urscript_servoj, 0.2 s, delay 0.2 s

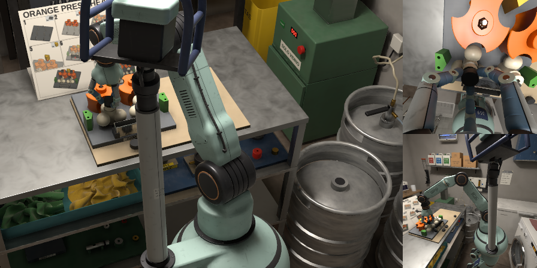R joints -18 25 92 -3 56 127, 491 156 121, 0 0 -100, -30 -95 0, 30, tips 0 -23 147, 20 12 147, -19 12 146. Torso joints 279. Base. Camera -1016 544 1444, 66 -31 -69, -39 -92 4
servoj([-0.3064, 0.4282, 1.6050, -0.0486, 0.9781, 2.2098])
rq_move(202)
set_thumb([0.000, -0.023, 0.147])
set_index([0.020, 0.012, 0.147])
set_middle([-0.019, 0.012, 0.146])
set_torso([0.279])
set_base([0.000, 0.000, 0.0000])

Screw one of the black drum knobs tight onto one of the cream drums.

servoj([-0.3060, 0.4285, 1.6019, -0.0481, 0.9826, 2.9015])
rq_move(228)
set_thumb([0.000, -0.013, 0.143])
set_index([0.007, 0.004, 0.141])
set_middle([-0.007, 0.003, 0.140])
set_base([0.000, 0.000, -0.0001])
